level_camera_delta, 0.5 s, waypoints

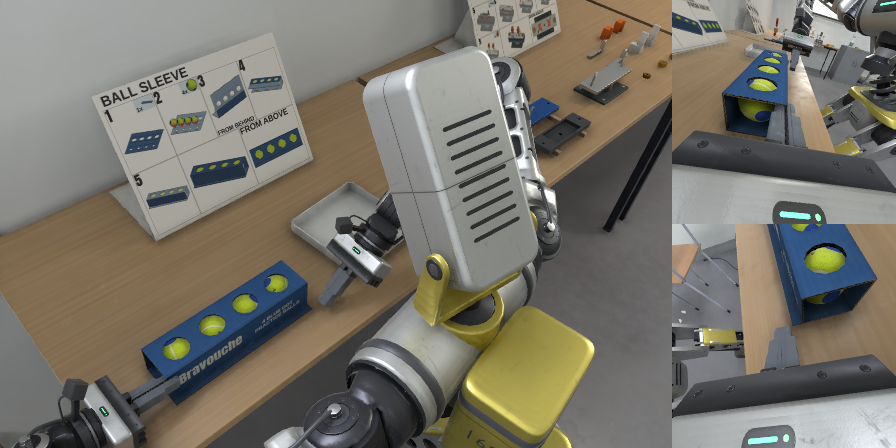R 35 872 686, -57 67 -48, -65 0 76, 0. L -210 852 494, 72 11 69, 69 0 -72, 2. Base. Camera 899, 4 70 71, 100 -6 0

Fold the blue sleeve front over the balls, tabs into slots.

R500500500500500500504 L500502500499500501499 B500500500
